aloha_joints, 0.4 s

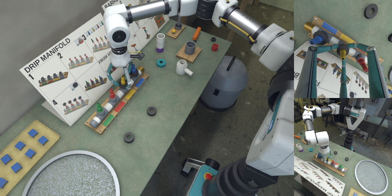R joints 100 26 -97 75 -85 86 137, 621 -59 75, 0 0 -100, -2 100 0, 36, tips 0 -24 199, 22 9 199, -21 16 200. Torso joints 279. Base. Camera 224 403 827, 29 -49 -82, -85 -52 1
[1.744, 0.459, -1.693, 1.312, -1.486, 1.502, 2.399, 0.21, 0.000, -0.024, 0.199, 0.022, 0.009, 0.199, -0.021, 0.016, 0.200, 0.279, 0.000, 0.000, 0.000]

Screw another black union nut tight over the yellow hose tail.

[1.742, 0.460, -1.691, 1.311, -1.487, 1.503, 2.367, 0.12, 0.001, -0.010, 0.195, 0.000, 0.011, 0.194, -0.010, -0.006, 0.194, 0.279, 0.000, 0.000, 0.000]
